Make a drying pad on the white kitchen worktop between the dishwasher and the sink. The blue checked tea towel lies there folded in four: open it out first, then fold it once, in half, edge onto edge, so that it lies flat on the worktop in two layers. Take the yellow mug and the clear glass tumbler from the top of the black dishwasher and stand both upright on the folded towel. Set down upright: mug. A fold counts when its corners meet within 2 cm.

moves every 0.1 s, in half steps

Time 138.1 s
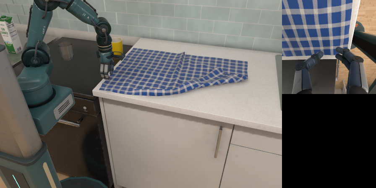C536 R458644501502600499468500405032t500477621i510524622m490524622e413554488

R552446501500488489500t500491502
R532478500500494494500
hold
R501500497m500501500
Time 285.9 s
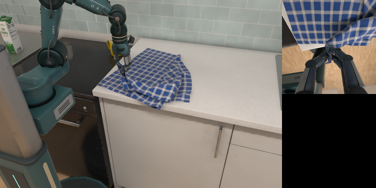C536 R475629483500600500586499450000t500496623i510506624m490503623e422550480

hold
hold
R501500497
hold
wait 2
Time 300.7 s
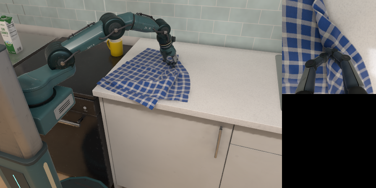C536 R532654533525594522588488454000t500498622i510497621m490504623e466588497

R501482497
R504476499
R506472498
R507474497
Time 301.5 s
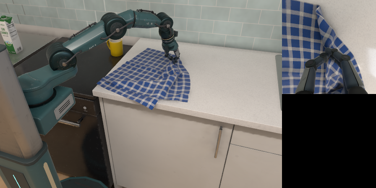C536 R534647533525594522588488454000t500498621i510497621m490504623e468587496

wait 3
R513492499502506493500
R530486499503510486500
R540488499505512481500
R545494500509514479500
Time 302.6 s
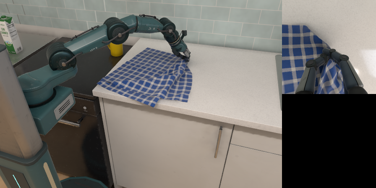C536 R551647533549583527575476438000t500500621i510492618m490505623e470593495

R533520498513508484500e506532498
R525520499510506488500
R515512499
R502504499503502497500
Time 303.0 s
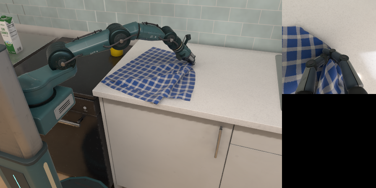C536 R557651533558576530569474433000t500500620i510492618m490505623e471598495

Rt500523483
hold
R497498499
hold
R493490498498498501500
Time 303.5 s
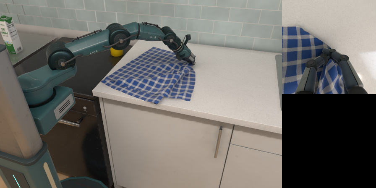C536 R557651533558575530569474432000t500500620i510492618m490505623e471598495

R485474499494496507500
R474462504492494512500
R462460506489492515500
R452468510487490516500
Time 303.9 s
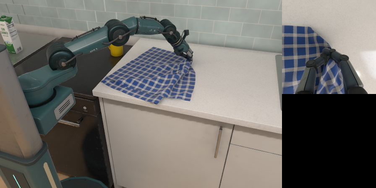C536 R552645534551581528574476437000t500500620i510492618m490505623e470593495

R448482516487488516500
R447500518487488516500
R447514518489488515500
R453520518492490512500
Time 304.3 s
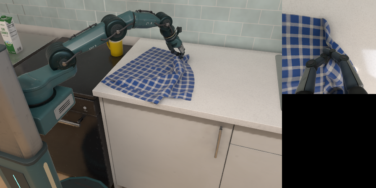C536 R542644537541588525580478444000t500500621i510492618m490505623e467589498

R463520514493492509500
R475514507494496507500
R488506502497498503500
hold
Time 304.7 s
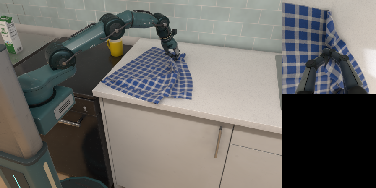C536 R536648540534591522584481450000t500500621i510492618m490505623e466589501

hold
hold
hold
R490506502500500504500
R482514505498500507500
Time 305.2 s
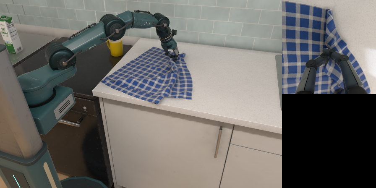C536 R535649541532592522585482450000t500500621i510492618m490505623e466590501

R481516505498500505500
R482514505498500505500
R489508500
hold
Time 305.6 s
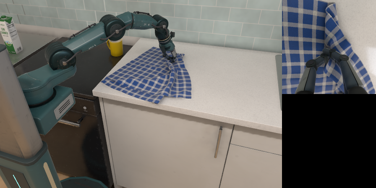C536 R532652542529593521585484450000t500500621i510492618m490505623e466591502

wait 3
Rt500519487i500495496m500482490
Rt500498498i500514503m500501498
Rt500472502i500536506m500523501
R497498499t500465503i500542505m500527501
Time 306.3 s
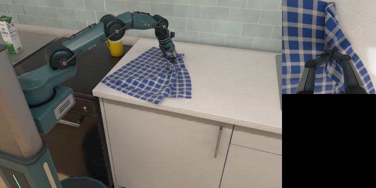C536 R532652542529593521585484450000t500497619i510499619m490510623e466591502

Rt500465503m500529500
Ri500520500m500517500
Rm500508499
hold
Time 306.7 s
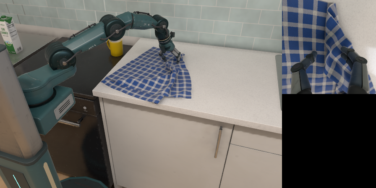C536 R532652542529593521585484450058t500463622i510535623m490536623e465591502

hold
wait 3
R497484497
R497460497
R505450492503506497500
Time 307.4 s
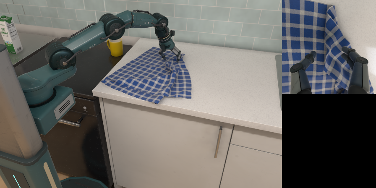C536 R532648542529593521585484450060t500462622i510537623m490537623e465589501

R521458483506514493500
R536476476510522492500
R547496471513528489500
R553508471514530486500
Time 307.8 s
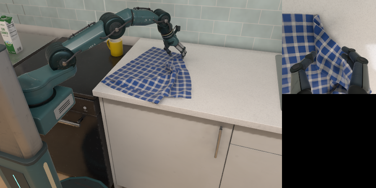C536 R539643537538590522576483437060t500462622i510537623m490537623e466588499

R556510472516530485500
R552510474514530486500
R544508475513526489500
R531504481510518492500
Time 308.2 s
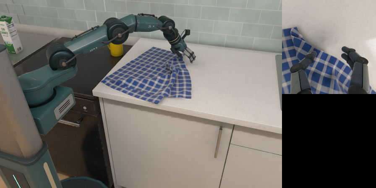C536 R551645532550584521559485421060t500462622i510537623m490537623e470593496

hold
R501498497501502497500
hold
hold
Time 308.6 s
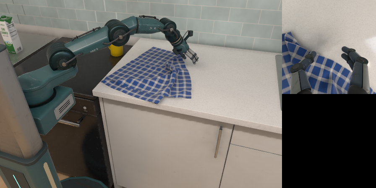C536 R553645531553582521555485418060t500462622i510537623m490537623e470594496

R494512507
R492528512499500498500
R492534512
R491532505
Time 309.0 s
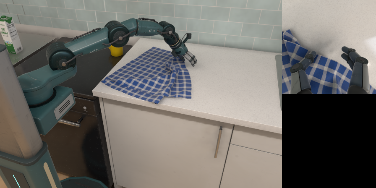C536 R552650533553582520555484418060t500462622i510537623m490537623e470596497

R492526501498500501500
R494518500499500503500
R496508500
hold
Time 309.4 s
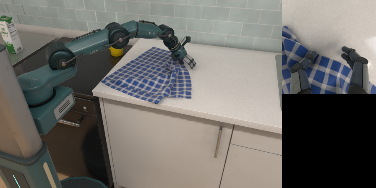C536 R551654533553582520555485418059t500463622i510537623m490537623e470598498

hold
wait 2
R512508498502500493500
R526508496505502485500e502528499
R535508495506502483500t500498501e505530496
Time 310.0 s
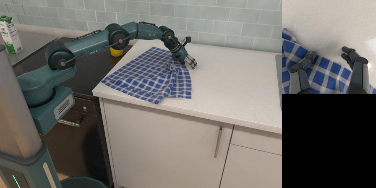C536 R554654533557579523554485417060t500462622i510537623m490537623e470600498

R533508496506502483500
R522508496504502488500
Rt500501500
Rt500502500
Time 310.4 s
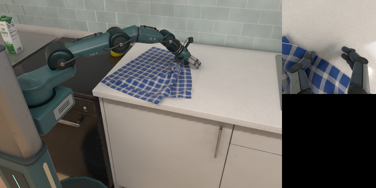C536 R558654533563573526552484416062t500460622i510537623m490537623e471602497

Rt500503500
R505508496497500499500
R518508495503500490500
R530510495509500484500t500503501
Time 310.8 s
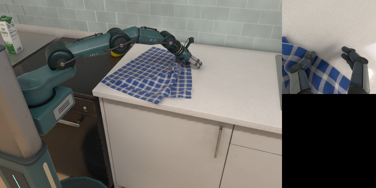C536 R560654533565571527552484416061t500461622i510537623m490537623e471603496

R537510496511502479500
R542510497512502476500
R542510497513502473500t500502500
R541510495513502472500t500501500
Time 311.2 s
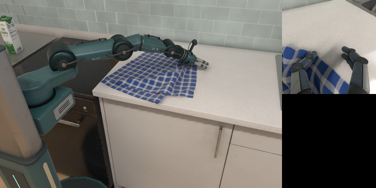C536 R569654534577554534548485414058t500464622i510537623m490537623e473610494

R536508495513500472500
R531508492510500475500
R517506494504500483500t500499500
hold
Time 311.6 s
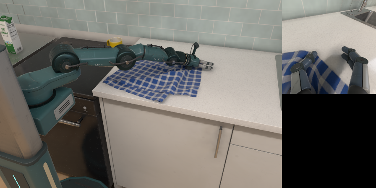C536 R575655533584540537546484413058t500464622i510537623m490537623e475619491

R499504496t500498500
hold
R499500496t500504500i500496500m500496500
R493476494t500511500i500488500m500488500
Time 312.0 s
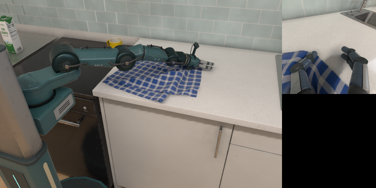C536 R575654533584540537546483413055t500465622i510535623m490535623e475620491

R489448489499502503500t500511500m500488500e475486514
R480432476502506512500t500503499i500497499m500497500e479442512
R477434457507514523500t500513497i500490498m500490499e484408504
R478452448507518529500t500502500i500498500m500499500
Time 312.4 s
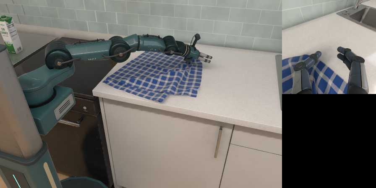C536 R572642527581548533542491410032t500478621i510524622m490524623e471611493

R482472447507520534500t500511497i500491498m500491498
R484482448507520534500t500497502i500501501m500500501
R485484450507520534500i500501501
R484482448508520533500
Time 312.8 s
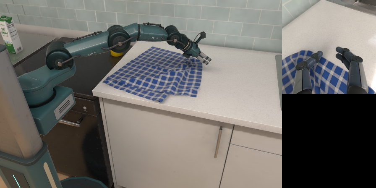C536 R569639518573564525530503405030t500478622i510523623m490523623e472598489

R484482448508520533500t500497500m500501500
R482484447507520534500
R481488445504520533500
R476494443499522530500
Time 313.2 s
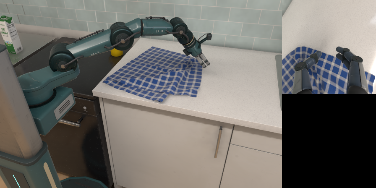C536 R565636505557580518511514402034t500475622i510523623m490524623e476593483

R472500438494524530500
R467502436494526528500
R465506430491526527500
R462508429491526527500
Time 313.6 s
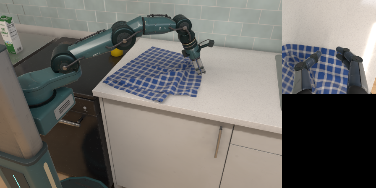C536 R558638491541591503490508401034t500475622i510523623m490524623e478590478

R462510429491528527500
R462516429492528524500
R465520432492526523500
R474530454494518517500
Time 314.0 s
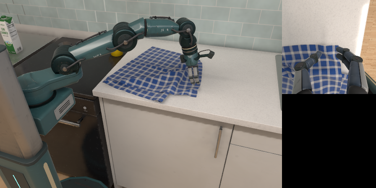C536 R551642476524597492470499405034t500475622i510523623m490524623e480589473

R486534475496508512500
R492524490498502507500
hold
hold
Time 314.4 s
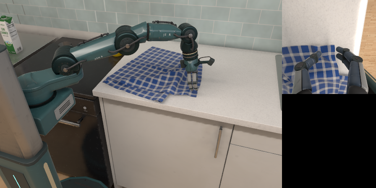C536 R550646474520597490468497405034t500475622i510523623m490524623e481592472

hold
hold
R497508503
R499518509497500499500
R500524511
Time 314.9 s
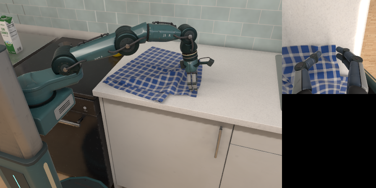C536 R550648475520597490468497405034t500475622i510523623m490524623e481593473

R499524509497502499500
R499522509
R500520511499500498500
R499518509499500498500
